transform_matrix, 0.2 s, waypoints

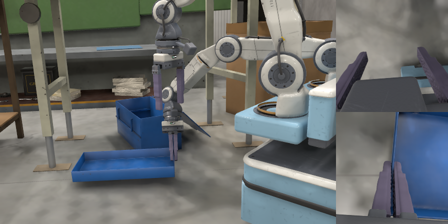R 718 100 65, -36 39 -85, 75 66 -1, 3. L 551 300 343, 0 0 -100, 0 -100 0, 80. Camera -80 1011 580, 64 -72 -27, -75 -66 -3
right matrix: -0.560 0.748 -0.355 0.718 0.639 0.663 0.390 0.100 0.528 -0.008 -0.849 0.065; gripper: 0.003
left matrix: 1.000 0.000 -0.002 0.551 0.000 -1.000 -0.001 0.300 -0.002 0.001 -1.000 0.343; gripper: 0.080

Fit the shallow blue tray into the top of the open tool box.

right matrix: -0.536 0.782 -0.317 0.728 0.650 0.623 0.435 0.097 0.538 0.027 -0.843 0.095; gripper: 0.000
left matrix: 1.000 0.000 -0.001 0.551 0.000 -1.000 -0.001 0.300 -0.001 0.001 -1.000 0.343
